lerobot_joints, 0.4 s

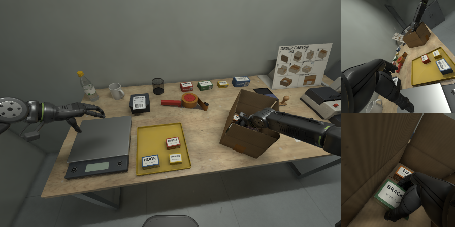R joints 70 58 -104 76 70 -32 64, 565 -368 918, -8 33 -94, 88 -42 -22, 67, tips 12 -1 104, 17 78 105, 3 78 106, -11 78 102, -23 77 91. L joints -12 81 9 116 113 -48 -44, 439 301 1131, 15 -21 -97, -56 79 -26, 81, tips 13 10 103, 18 -89 104, 3 -90 105, -10 -90 102, -23 -88 86. Torso joints 869. Base. Head 0 49. Camera 131 0 1537, 66 0 -75, 0 -100 0
{"right_j1.pos": 70.3, "right_j2.pos": 57.7, "right_j3.pos": -103.9, "right_j4.pos": 75.8, "right_j5.pos": 69.9, "right_j6.pos": -32.3, "right_j7.pos": 64.4, "right_grip.pos": 83, "right_thumb_x.pos": 12.2, "right_thumb_y.pos": -1.4, "right_thumb_z.pos": 104.1, "right_index_x.pos": 17.5, "right_index_y.pos": 78.5, "right_index_z.pos": 105.4, "right_middle_x.pos": 3.2, "right_middle_y.pos": 77.9, "right_middle_z.pos": 105.7, "right_ring_x.pos": -10.7, "right_ring_y.pos": 77.5, "right_ring_z.pos": 102.1, "right_little_x.pos": -23.0, "right_little_y.pos": 77.2, "right_little_z.pos": 90.9, "left_j1.pos": -12.2, "left_j2.pos": 80.7, "left_j3.pos": 8.8, "left_j4.pos": 115.7, "left_j5.pos": 113.2, "left_j6.pos": -48.0, "left_j7.pos": -43.8, "left_grip.pos": 100, "left_thumb_x.pos": 12.5, "left_thumb_y.pos": 10.3, "left_thumb_z.pos": 103.3, "left_index_x.pos": 17.8, "left_index_y.pos": -89.0, "left_index_z.pos": 104.3, "left_middle_x.pos": 3.4, "left_middle_y.pos": -89.8, "left_middle_z.pos": 105.1, "left_ring_x.pos": -10.2, "left_ring_y.pos": -90.4, "left_ring_z.pos": 101.7, "left_little_x.pos": -23.3, "left_little_y.pos": -87.9, "left_little_z.pos": 85.6, "t1.pos": 869.3, "forward.pos": 0.0, "left.pos": 0.0, "turn_left.pos": 0.0, "pan.pos": 0.0, "tilt.pos": 48.6}

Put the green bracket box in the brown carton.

{"right_j1.pos": 70.3, "right_j2.pos": 57.6, "right_j3.pos": -103.9, "right_j4.pos": 75.7, "right_j5.pos": 70.0, "right_j6.pos": -32.3, "right_j7.pos": 64.3, "right_grip.pos": 84, "right_thumb_x.pos": 12.3, "right_thumb_y.pos": -0.2, "right_thumb_z.pos": 104.4, "right_index_x.pos": 17.5, "right_index_y.pos": 79.0, "right_index_z.pos": 105.3, "right_middle_x.pos": 3.3, "right_middle_y.pos": 82.4, "right_middle_z.pos": 105.6, "right_ring_x.pos": -10.7, "right_ring_y.pos": 79.3, "right_ring_z.pos": 102.0, "right_little_x.pos": -23.0, "right_little_y.pos": 79.2, "right_little_z.pos": 89.9, "left_j1.pos": -12.1, "left_j2.pos": 80.7, "left_j3.pos": 8.7, "left_j4.pos": 115.7, "left_j5.pos": 113.3, "left_j6.pos": -48.0, "left_j7.pos": -43.8, "left_grip.pos": 100, "left_thumb_x.pos": 12.5, "left_thumb_y.pos": 10.4, "left_thumb_z.pos": 103.4, "left_index_x.pos": 17.8, "left_index_y.pos": -89.2, "left_index_z.pos": 104.5, "left_middle_x.pos": 3.5, "left_middle_y.pos": -90.2, "left_middle_z.pos": 105.1, "left_ring_x.pos": -10.2, "left_ring_y.pos": -89.7, "left_ring_z.pos": 102.7, "left_little_x.pos": -23.7, "left_little_y.pos": -88.0, "left_little_z.pos": 85.9, "t1.pos": 869.2, "forward.pos": 0.0, "left.pos": 0.0, "turn_left.pos": 0.0, "pan.pos": -0.1, "tilt.pos": 48.6}
